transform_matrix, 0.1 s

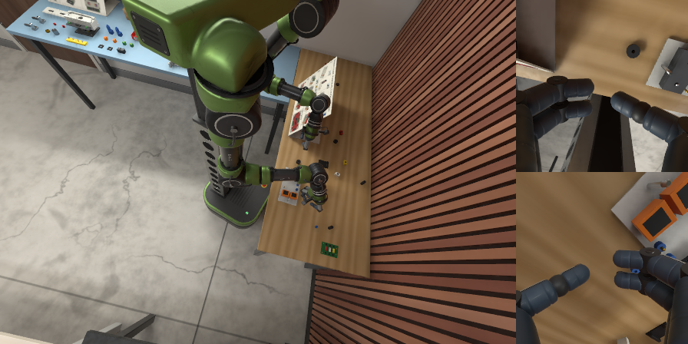R 420 -64 68, -4 3 -100, -90 43 5, 21, tips 0 -20 129, 12 18 131, -12 18 131. L 252 174 150, -5 9 -99, 39 -91 -10, 16, tips 0 17 130, 12 -16 130, -12 -16 130. Base. Camera 254 -494 1069, -11 39 -91, 86 50 11
right matrix: -0.429 -0.902 -0.041 0.420 -0.903 0.428 0.026 -0.064 -0.006 0.048 -0.999 0.068; gripper: 0.021; thumb: 0.000 -0.020 0.129; index: 0.012 0.018 0.131; middle: -0.012 0.018 0.131
left matrix: 0.919 0.392 -0.048 0.252 0.394 -0.915 0.089 0.174 -0.009 -0.101 -0.995 0.150; gripper: 0.016; thumb: 0.000 0.017 0.130; index: 0.012 -0.016 0.130; middle: -0.012 -0.016 0.130
base: 0.000 0.000 0.000

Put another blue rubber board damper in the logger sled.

right matrix: -0.730 -0.683 -0.016 0.457 -0.683 0.730 0.018 -0.091 -0.001 0.024 -1.000 0.063; middle: -0.012 0.018 0.130
left matrix: 0.919 0.392 -0.048 0.252 0.394 -0.915 0.090 0.174 -0.009 -0.101 -0.995 0.150; thumb: 0.000 0.018 0.130; middle: -0.012 -0.015 0.130
